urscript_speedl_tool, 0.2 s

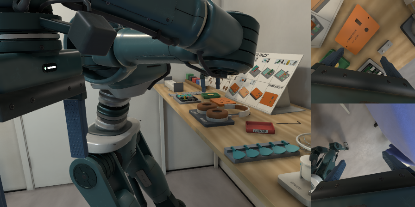R -118 125 226, 0 100 0, -28 0 -96, 110. L 300 269 1358, 5 100 -7, -79 0 -61, 110. Base. Camera 1200, -1 24 97, 100 4 0

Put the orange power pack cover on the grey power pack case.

speedl(in_tool([0.000, 0.000, 0.000, 0.00, 0.00, 0.00]), a=5) # right
rq_move(0) # right
speedl(in_tool([0.062, -0.038, 0.004, -0.04, -0.07, 0.66]), a=5) # left
rq_move(0) # left
set_base([0.000, 0.000, 0.00])
